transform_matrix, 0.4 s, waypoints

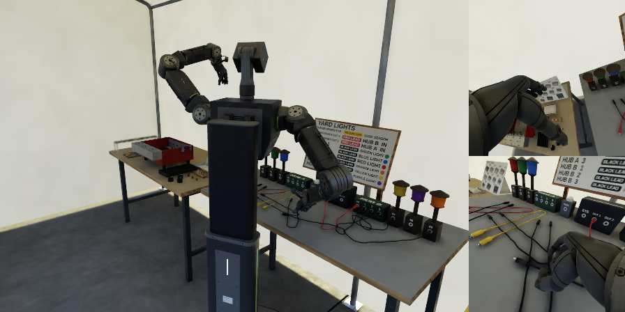R 228 -198 865, 9 54 -84, 99 -16 0, 15, tips 14 20 91, 14 59 91, 5 36 62, -8 34 56, -18 33 50. L 479 305 1465, 0 0 -100, -100 0 0, 81, tips 13 10 103, 18 -89 104, 3 -90 105, -11 -90 102, -24 -88 86. Base. Camera -1211 -461 1570, 89 37 -28, 38 -92 0
right matrix: 0.134 0.987 0.086 0.228 0.828 -0.159 0.538 -0.198 0.545 -0.001 -0.838 0.865; gripper: 0.015; thumb: 0.014 0.020 0.091; index: 0.014 0.059 0.091; middle: 0.005 0.036 0.062; ring: -0.008 0.034 0.056; little: -0.018 0.033 0.050
left matrix: 0.001 -1.000 -0.001 0.479 -1.000 -0.001 -0.001 0.305 0.001 0.001 -1.000 1.465; gripper: 0.081; thumb: 0.013 0.010 0.103; index: 0.018 -0.089 0.104; middle: 0.003 -0.090 0.105; ring: -0.011 -0.090 0.102; little: -0.024 -0.088 0.086
base: 0.000 0.000 0.000

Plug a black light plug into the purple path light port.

right matrix: 0.084 0.995 0.052 0.230 0.834 -0.099 0.542 -0.183 0.545 -0.002 -0.839 0.860; thumb: 0.014 0.019 0.091; index: 0.014 0.059 0.092; middle: 0.005 0.036 0.063
left matrix: 0.000 -1.000 0.000 0.479 -1.000 0.000 -0.001 0.305 0.001 0.000 -1.000 1.465
